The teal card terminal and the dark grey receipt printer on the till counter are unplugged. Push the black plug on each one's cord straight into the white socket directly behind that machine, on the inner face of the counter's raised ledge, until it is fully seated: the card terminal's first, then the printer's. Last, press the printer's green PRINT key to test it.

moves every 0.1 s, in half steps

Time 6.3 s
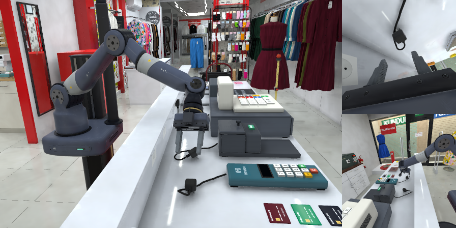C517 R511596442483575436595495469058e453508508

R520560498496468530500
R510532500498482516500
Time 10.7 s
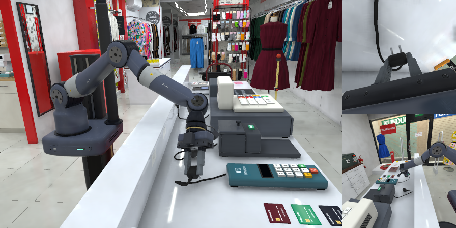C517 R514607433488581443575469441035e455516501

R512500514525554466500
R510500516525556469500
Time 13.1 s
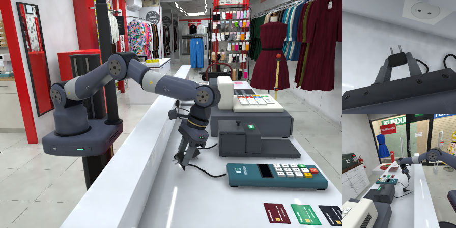C517 R504603450462592501470487595035e457527493

R468494515477568520500
R466494514482552516500
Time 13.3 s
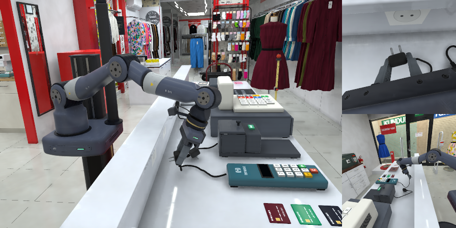C517 R501603451456590504496494600035e457528493

R469496511488534511500
R479496504493518505500
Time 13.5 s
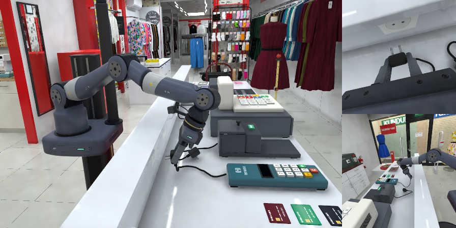C517 R498603453452588506510498600035e456527492

hold
hold
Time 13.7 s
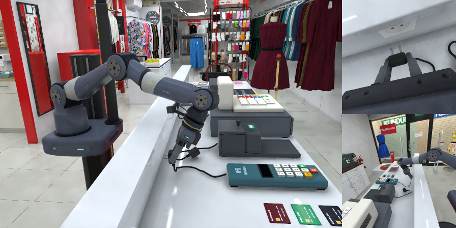C517 R497603453452587507513499599035e456527492

R499498502
hold
hold
R499498502
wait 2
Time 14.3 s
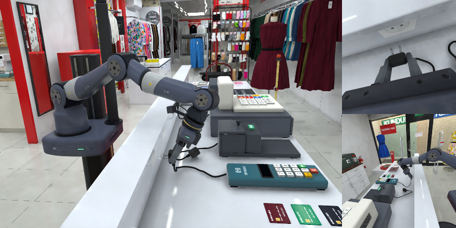C517 R497603453452587507513499599035e456527492

R486490514498502506500
R473484524497502510500
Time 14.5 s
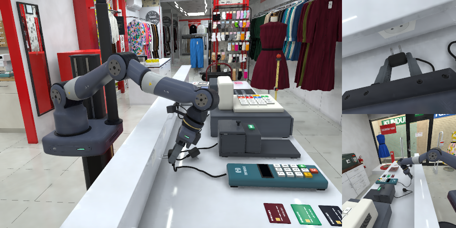C517 R496602454450586507513500599035e456526493

R467484525498502509500
R466488517499502504500
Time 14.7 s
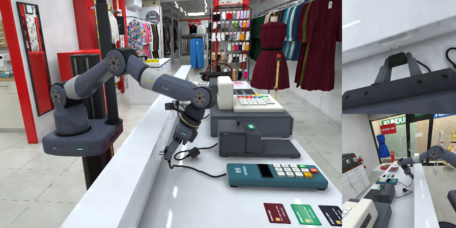C517 R492600456447585506514501599035e455522495

R471494510
R475496506
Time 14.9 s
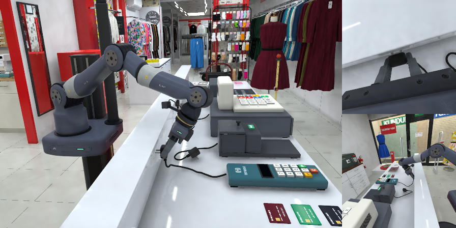C517 R489600458447584506514502599035e453518495

R478498503
R478498503
